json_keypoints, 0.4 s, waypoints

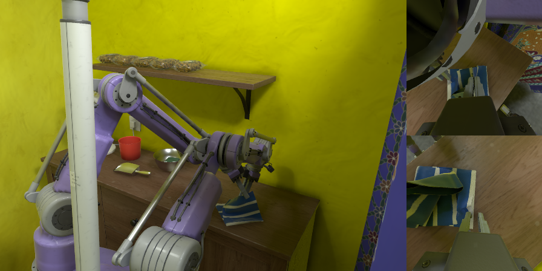R 632 -52 820, -20 21 -96, 71 70 0, 17. L 535 -108 902, 35 -35 -87, -71 -71 0, 3. Camera -427 -512 1508, 80 50 -34, 53 -85 2
{"right": {"points": [657.0, -77.4, 935.2, 619.5, -65.0, 820.4, 645.5, -39.3, 820.5]}, "left": {"points": [493.1, -66.3, 1006.0, 527.3, -116.3, 901.8, 543.2, -100.3, 901.8]}}

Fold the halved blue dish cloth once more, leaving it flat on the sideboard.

{"right": {"points": [652.4, -80.5, 934.2, 618.0, -66.3, 819.2, 638.9, -45.6, 819.3]}, "left": {"points": [493.1, -66.2, 1006.0, 526.9, -116.6, 901.8, 543.6, -99.8, 901.8]}}
